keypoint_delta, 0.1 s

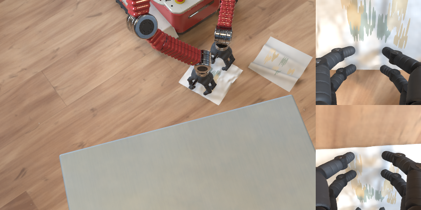R 76 2140 1082, 0 100 0, -81 0 59, 45, tips 18 -30 146, 18 30 146, -18 31 146, -18 -31 146. L 167 2140 1208, 0 100 1, -81 -1 59, 44, tips 18 30 147, 18 -30 146, -18 -30 147, -18 30 146. Camera 2164, -5 91 42, 100 6 0

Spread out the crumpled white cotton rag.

R501510500504499497496499502t500501500i500500500m500500500r500500500 L500509500500499500500499500t500500500i500500500m500500500r500500500
